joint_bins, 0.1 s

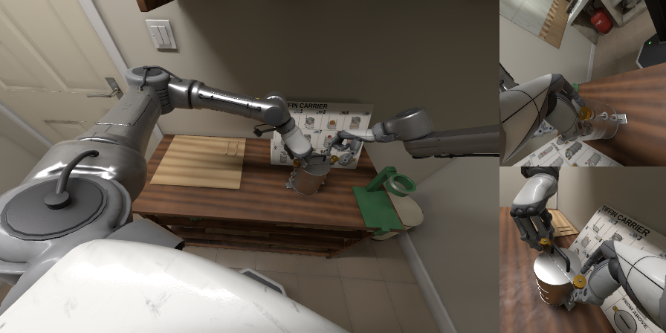R joints 99 45 -133 81 13 34 103, 661 -81 176, -30 17 -94, 48 87 0, 23, tips 14 24 134, 16 78 136, 7 47 80, -11 43 71. L joints 72 53 -75 115 99 -45 -57, 576 47 174, 30 -14 -94, 47 88 2, 22, tips 14 -24 134, 17 -77 135, 7 -47 80, -11 -43 71. Torso joints 726. Base. Head 25 51. Camera 125 33 659, 57 27 -78, 43 -90 0

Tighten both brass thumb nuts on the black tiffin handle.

120 118 138 102 108 160 122 56 128 128 128 128 128 128 128 128 128 128 128 128 114 126 135 137 80 120 184 55 128 128 128 128 128 128 128 128 128 128 128 128 129 128 128 128 128 128
